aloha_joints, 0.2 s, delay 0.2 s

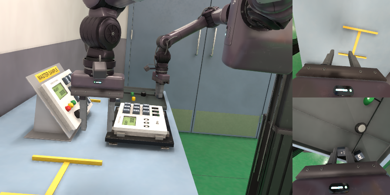R joints 97 77 -128 101 -59 -4 -105, 385 -428 25, 0 0 -100, 60 -80 0, 25. L joints 115 69 -125 103 -76 6 -133, 445 382 150, 0 0 -100, 97 26 0, 46. Torso joints 778. Base. Camera 263 893 378, 14 -95 -27, -98 -17 9
[2.005, 1.200, -2.190, 1.792, -1.329, 0.101, -2.321, 0.42, 1.699, 1.345, -2.236, 1.755, -1.035, -0.066, -1.827, 0.23, 0.778, 0.000, 0.000, 0.000]

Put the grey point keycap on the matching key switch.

[2.005, 1.201, -2.190, 1.793, -1.330, 0.101, -2.321, 0.42, 1.748, 1.384, -2.203, 1.793, -1.116, -0.066, -1.826, 0.00, 0.778, 0.000, 0.000, 0.000]
